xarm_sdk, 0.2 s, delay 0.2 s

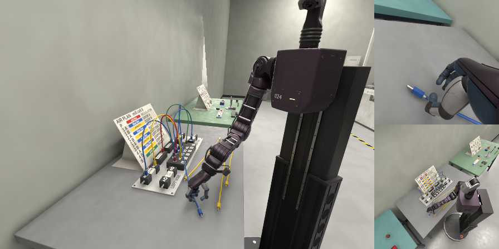R 462 -25 38, 3 20 -98, 98 -19 -1, 10, tips 15 23 90, 15 55 91, 6 36 62, -9 34 55, -18 33 50. Base. Camera 749 491 541, -39 -86 -31, -91 41 2
arm.set_servo_cartesian([462.4, -25.1, 37.7, -179.6, -11.9, 79.1])
arm.set_gripper_position(103)
arm.move_thumb(14.7, 23.5, 90.2)
arm.move_index(14.6, 55.2, 91.4)
arm.move_middle(5.6, 36.4, 62.4)
arm.move_ring(-8.6, 33.8, 55.4)
arm.move_little(-18.3, 32.7, 50.0)
base.move(0.0, 0.0, 0.0)

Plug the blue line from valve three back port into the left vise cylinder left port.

arm.set_servo_cartesian([460.1, -19.6, 14.8, -180.1, -12.0, 79.2])
arm.set_gripper_position(108)
arm.move_thumb(14.7, 23.4, 90.2)
arm.move_index(14.7, 55.5, 91.4)
arm.move_middle(5.6, 36.5, 62.6)
arm.move_ring(-8.6, 33.9, 55.2)
arm.move_little(-17.6, 33.3, 49.7)
base.move(0.0, -0.1, 0.0)
